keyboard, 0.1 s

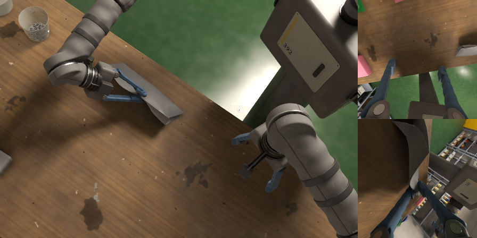R 14 1183 519, 83 56 -2, 44 -63 64, 2. L 296 1003 273, 0 100 0, -55 0 83, 124. Camera 1261, 10 93 35, 99 -11 0

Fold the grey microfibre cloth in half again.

R> a3 f5 s5 z40
